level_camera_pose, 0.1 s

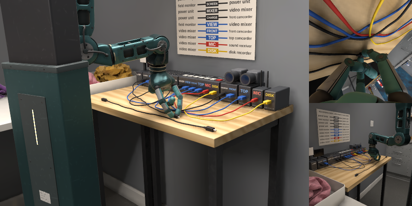R 47 342 1140, 31 82 -48, 43 -58 -69, 21, tips 0 30 106, 11 6 154, -12 7 155. Base. Camera 355, -1 26 97, 100 5 0
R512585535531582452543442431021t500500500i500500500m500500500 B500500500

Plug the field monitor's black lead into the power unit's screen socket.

R512585535531582452543443430007t500500499i487492493m515491492
